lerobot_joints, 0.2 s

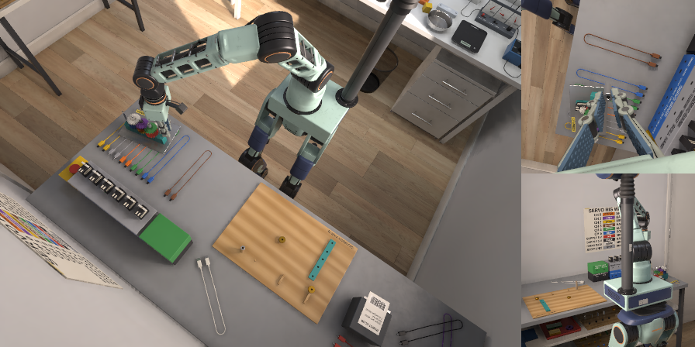R joints 7 37 -43 96 29 59 -1, 436 -314 217, 0 1 -100, 85 52 1, 14. Torso joints 405. Base. Camera 781 187 1173, -39 -14 -91, -56 82 11
{"j1.pos": 7.4, "j2.pos": 36.9, "j3.pos": -42.7, "j4.pos": 95.6, "j5.pos": 28.7, "j6.pos": 59.3, "j7.pos": -1.1, "grip.pos": 10, "t1.pos": 404.6, "forward.pos": 0.0, "left.pos": 0.0, "turn_left.pos": 0.0}

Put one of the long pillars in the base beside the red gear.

{"j1.pos": 13.2, "j2.pos": 39.7, "j3.pos": -43.0, "j4.pos": 91.1, "j5.pos": 29.8, "j6.pos": 61.2, "j7.pos": -6.2, "grip.pos": 7, "t1.pos": 404.5, "forward.pos": -0.1, "left.pos": 0.1, "turn_left.pos": 0.0}
